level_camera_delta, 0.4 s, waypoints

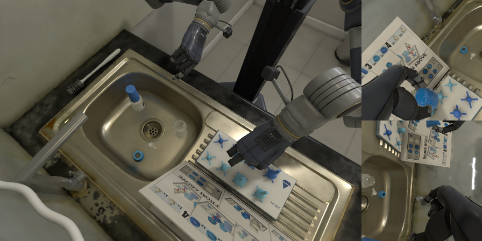R -38 511 418, -74 66 -13, 9 -10 -99, 41, tips 15 8 124, 15 85 125, 6 43 74, -10 40 66, -21 39 60. L 142 500 138, 1 100 7, 84 -5 55, 36, tips 15 -21 125, 24 -71 125, 6 -72 125, -10 -42 56, -22 -42 51. Base. Camera 835, -3 91 41, 100 4 0

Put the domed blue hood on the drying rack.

R473520544501518451500t500501500i500500500m500500500r500500500l499500500 L511541474500500500486t500491499i500503499m500505499r500500500l500500500 B500500500
